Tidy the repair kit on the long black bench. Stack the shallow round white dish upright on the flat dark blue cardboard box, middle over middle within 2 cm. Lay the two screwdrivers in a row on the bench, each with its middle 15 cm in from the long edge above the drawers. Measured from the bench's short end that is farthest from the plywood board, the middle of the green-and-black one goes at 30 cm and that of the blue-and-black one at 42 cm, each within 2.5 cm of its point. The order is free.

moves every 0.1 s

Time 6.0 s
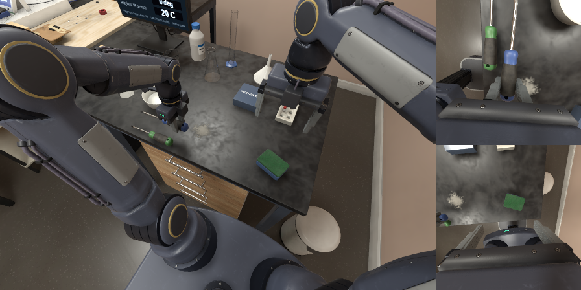C556 R538585321500600500590500456110e570530249 L463630353500600500544500590032e441531289

hold
L505498496500508500500
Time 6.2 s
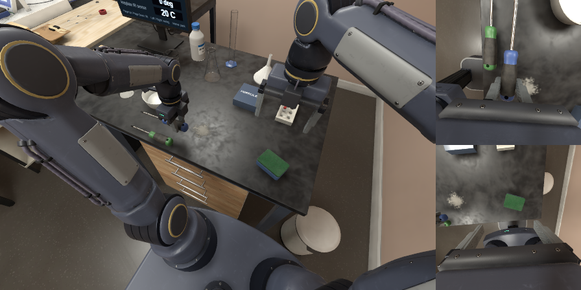C556 R538585321500600500590500456110e570530249 L463631353500600500544500590032e441531289

L510498494500516500500
L512498493501519500500
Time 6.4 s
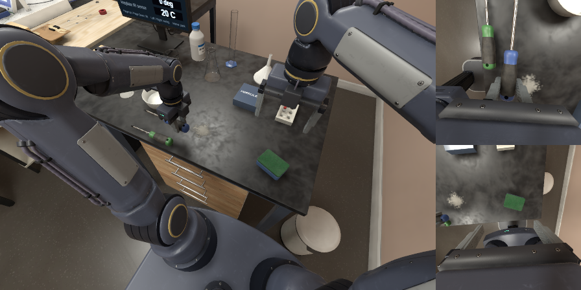C556 R538585321500600500590500456110e570530249 L465630352500600500553500585032e441531289

L512498493501520500500
L512497493500520500500
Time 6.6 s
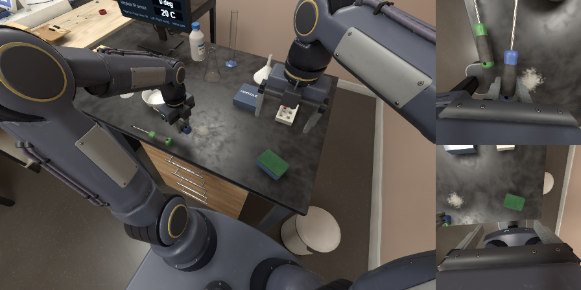C556 R538585321500600500590500456110e570530249 L468630351500600500565500576032e440531289

L511498493500519500500
L512498493500520500500
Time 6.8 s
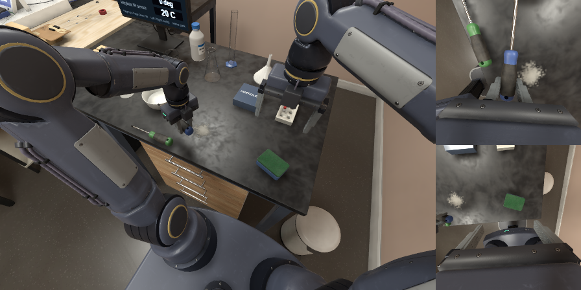C556 R538585321500600500590500456110e570530249 L470630349500600500575500566032e441531289

L512498493500520500500
L512498493500520500500
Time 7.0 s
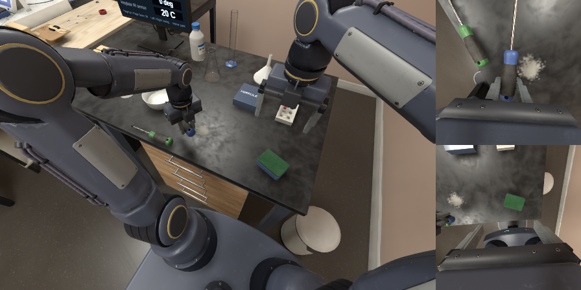C556 R538585321500600500590500456110e570530249 L472630348500600500584500555032e441531288

L511499493500520500500
L511500493500520500500
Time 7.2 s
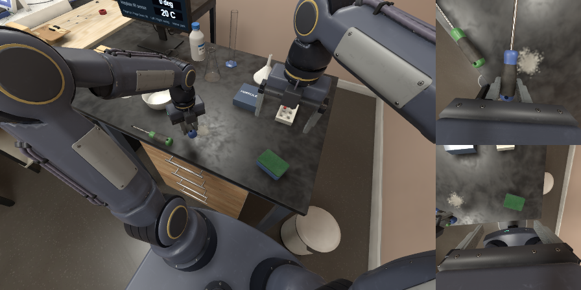C556 R538585321500600500590500456110e570530249 L475630347500600500591500542032e441531289

L511501493500519500500
L512502493501519500500
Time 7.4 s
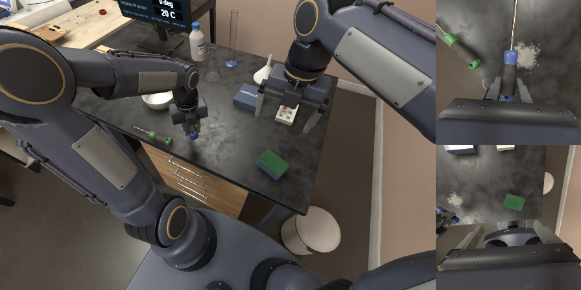C556 R538585321500600500590500456110e570530249 L477630346500600500596500529032e441531289

L511503494501519500500
L509506494500520500500
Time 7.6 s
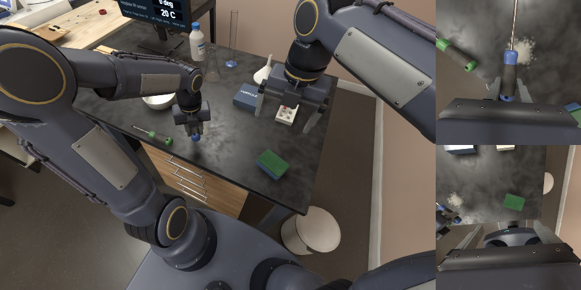C556 R538585321500600500590500456110e570530249 L479631345500600500599500515032e441531289

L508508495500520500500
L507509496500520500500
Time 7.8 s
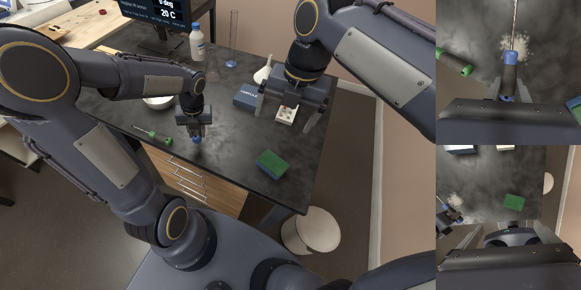C556 R538585321500600500590500456110e570530249 L481633344500600500600500501032e442531291

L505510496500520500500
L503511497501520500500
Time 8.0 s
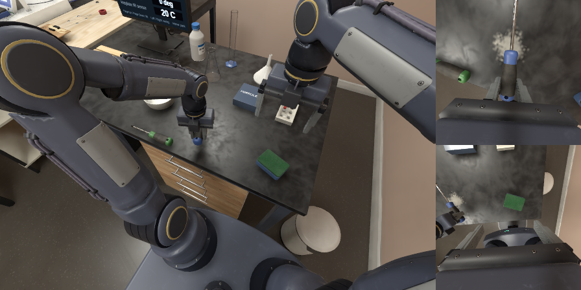C556 R538585321500600500590500456110e570530249 L482635343500600500599500486032e442532293

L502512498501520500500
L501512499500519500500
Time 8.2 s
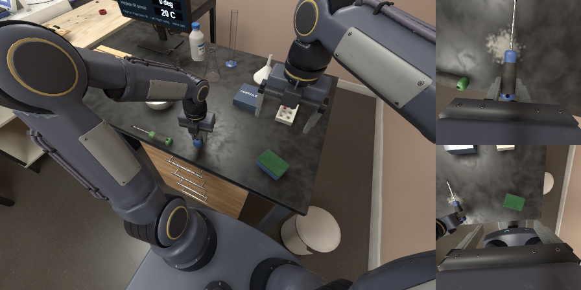C556 R538585321500600500590500456110e570530249 L482637343500600500596500472031e443532294

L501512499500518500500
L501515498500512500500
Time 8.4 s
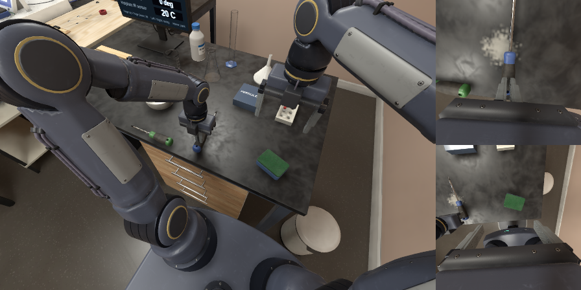C556 R538585321500600500590500456110e570530250 L483638344500600500592500460002e443532295

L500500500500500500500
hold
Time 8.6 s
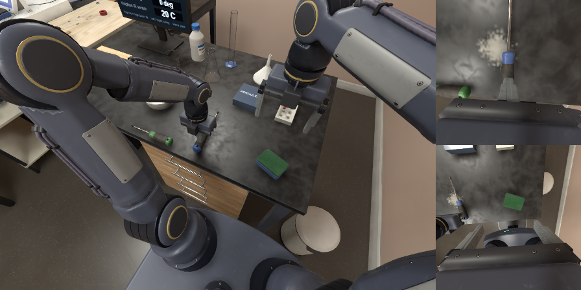C556 R538586321500600500590500456110e569530250 L483638344500600500591500458000e443532296

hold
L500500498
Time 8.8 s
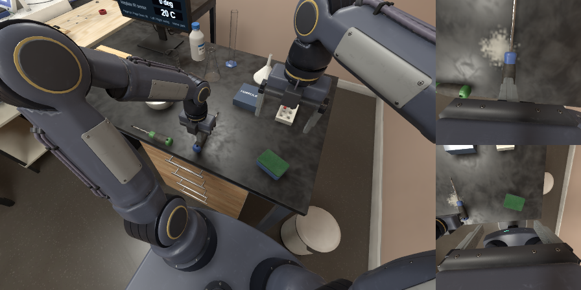C556 R538585321500600500590500456110e570530249 L483638344500600500591500460000e443532295

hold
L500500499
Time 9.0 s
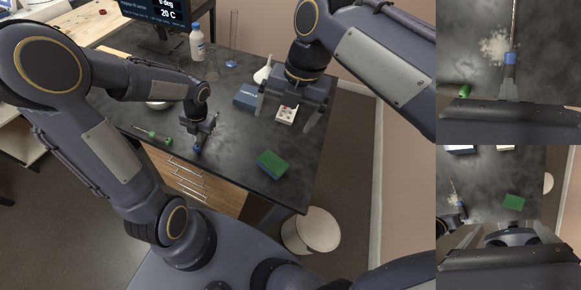C556 R538585321500600500590500456110e569530249 L482638344500600500591500460000e443532295

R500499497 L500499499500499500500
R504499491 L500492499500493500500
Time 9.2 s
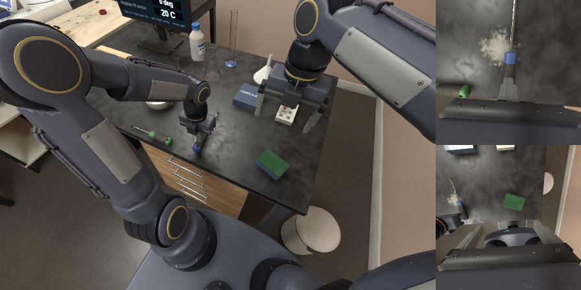C556 R538585321500600500590500456110e570530249 L482638344500600500592500460000e443532295

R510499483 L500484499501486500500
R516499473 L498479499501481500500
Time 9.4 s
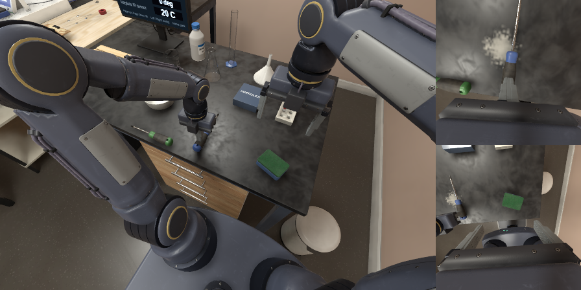C556 R540585318500600500590500456110e571530246 L482635343500600500595500468000e443532293

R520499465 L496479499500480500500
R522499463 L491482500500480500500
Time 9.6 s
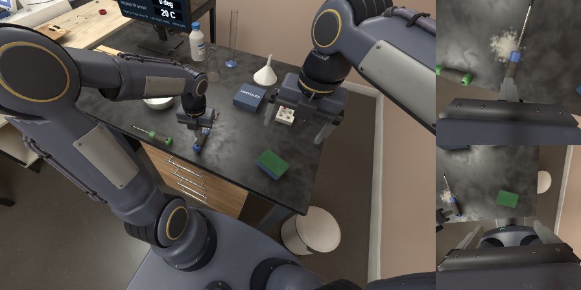C556 R544585311500600500590500456110e574529239 L482631344500600500598500482000e442531290

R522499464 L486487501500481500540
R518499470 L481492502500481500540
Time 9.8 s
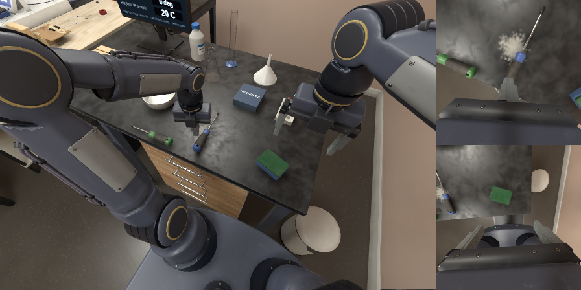C556 R548585304500600500590500456110e577528231 L479628344500600500600500496000e440531288

R513499478 L480495502500481500540
R507499487 L478498502500480500540
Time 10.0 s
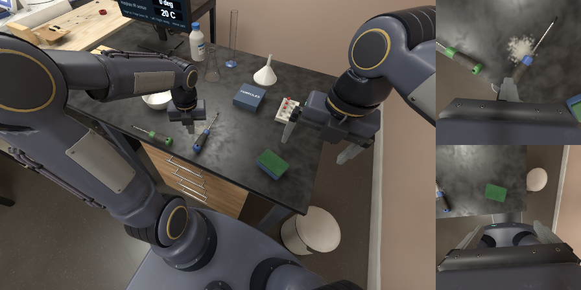C556 R551585299500600500590500456110e578529226 L475627345500600500599500510002e440531286

L479500501500480500540
L479501501500480500538
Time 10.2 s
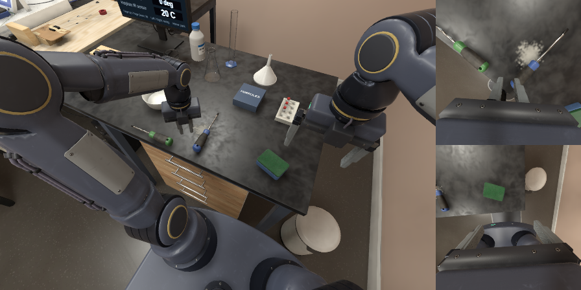C556 R552585298500600500590500456110e578529224 L470627345500600500597500524031e439531284

L479502501500481500500
L479502502500481501500
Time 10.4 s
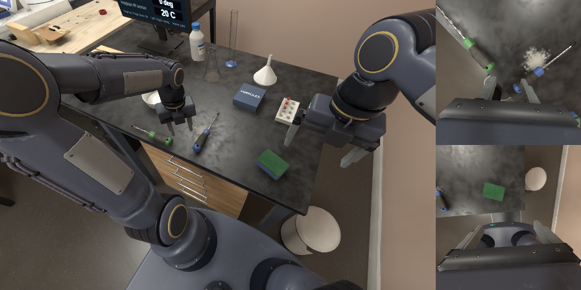C556 R552585298500600500590500456110e578529224 L466628346500600500593500537055e439530283

L478501502500480501500
L478500502501480500500
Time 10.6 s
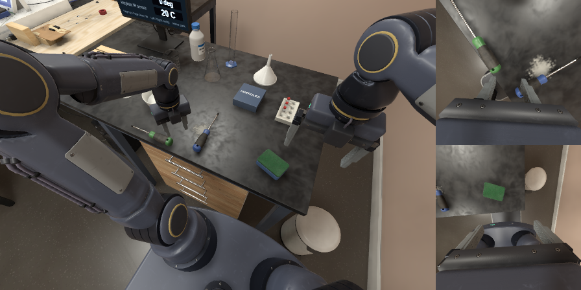C556 R552585298500600500590500456110e578529224 L461628346500600500586501550055e439530282

L479501501501481500500
L479501501500481500500
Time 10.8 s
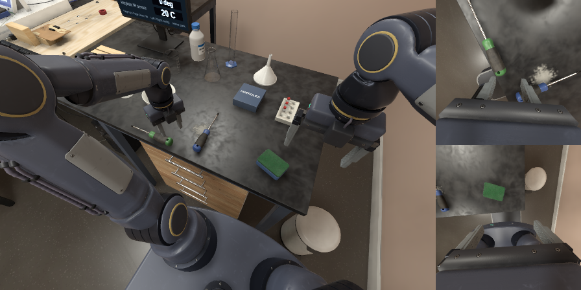C556 R552585298500600500590500456110e578529225 L457628347500600500578500562055e438530281

L479502502500481500500
L479503502500480500500
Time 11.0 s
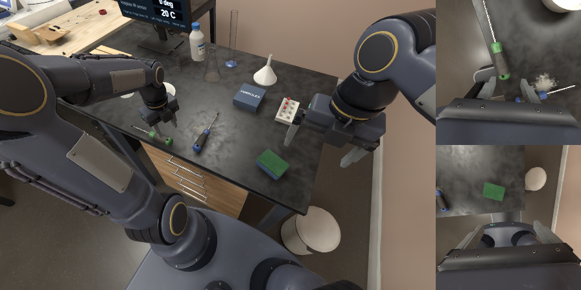C556 R552585298500600500590500456110e578529225 L453629347500600500569500572055e438530281

L480504501500480500500
L484507501500481500500
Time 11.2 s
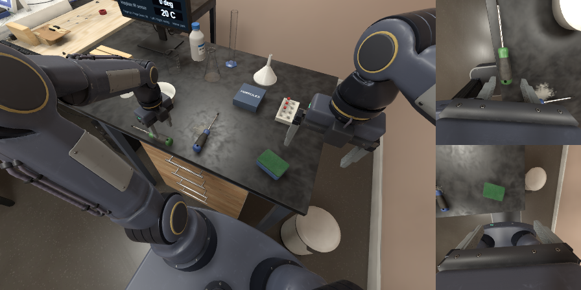C556 R552585298500600500590500456110e578529225 L449630348500600500558500581055e439530281

L488511500500483501500
L494509499500489501500
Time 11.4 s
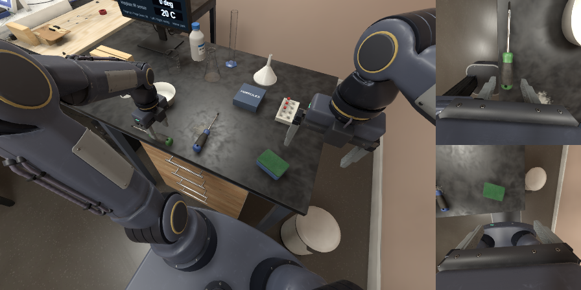C556 R552585298500600500590500456110e578529225 L446632348500600500547500588055e439530283

hold
hold
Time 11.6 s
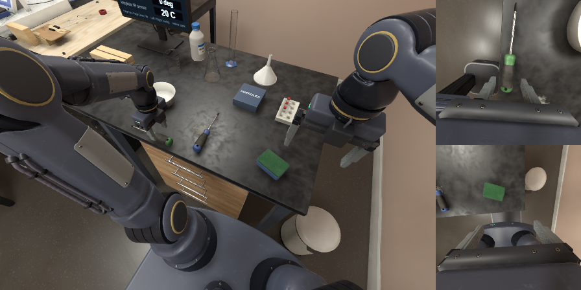C556 R552585298500600500590500456110e578529224 L445633348499600500543500590055e439531283

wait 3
R500499498
hold
hold
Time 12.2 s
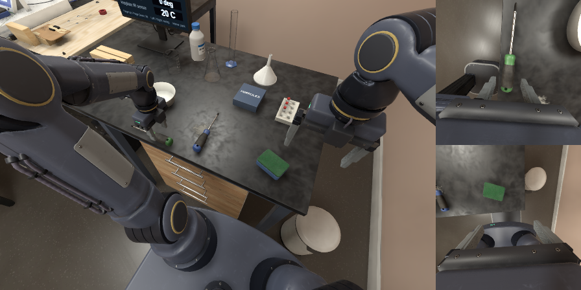C556 R552585298500600500590500456110e578529224 L445633348499600500544500590055e439531283

R500500498
hold
L500501499
